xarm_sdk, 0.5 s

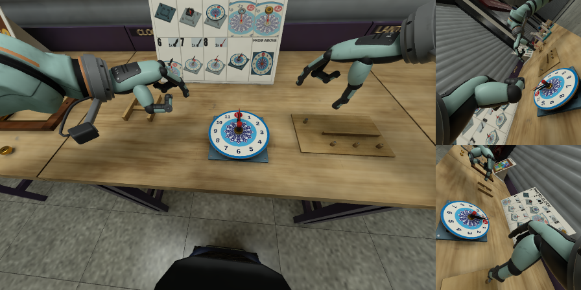R 536 -160 138, 8 10 -99, 66 74 13, 48, tips 13 -2 104, 13 81 105, 5 36 62. L 510 125 133, 36 -37 -86, -47 72 -51, 0, tips 46 -40 57, 18 -56 106, 5 -34 53. Base. Camera 270 9 331, 54 8 -84, 10 -99 -4
right.set_servo_cartesian([535.8, -159.9, 137.5, 172.6, -0.6, 138.5])
right.set_gripper_position(508)
right.move_thumb(12.8, -2.3, 103.8)
right.move_index(12.6, 80.5, 104.6)
right.move_middle(5.2, 36.4, 62.1)
left.set_servo_cartesian([510.3, 124.9, 133.3, -149.2, 5.1, -144.0])
left.set_gripper_position(0)
left.move_thumb(46.0, -39.7, 56.7)
left.move_index(18.0, -56.2, 105.8)
left.move_middle(4.5, -34.0, 53.5)
base.move(0.0, 0.0, 0.0)

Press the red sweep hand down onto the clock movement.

right.set_servo_cartesian([533.7, -176.6, 139.4, 172.1, 0.0, 135.0])
right.move_thumb(12.8, -2.5, 103.8)
right.move_index(12.9, 80.7, 104.7)
right.move_middle(5.2, 36.4, 62.2)
left.set_servo_cartesian([512.4, 139.8, 134.9, -150.2, 4.2, -142.7])
left.move_thumb(46.1, -39.6, 56.6)
left.move_index(18.0, -56.1, 105.8)
left.move_middle(4.5, -34.0, 53.4)
